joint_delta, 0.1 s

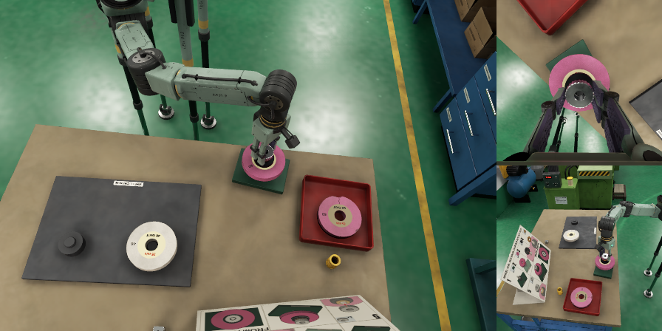R joints -29 107 -81 52 99 -108 -154, 580 532 126, 0 0 -100, 84 -54 0, 44. Torso joints 578. Camera 1104 543 951, -49 -5 -87, -22 97 7

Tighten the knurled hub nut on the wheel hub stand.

R502505488500511507708491
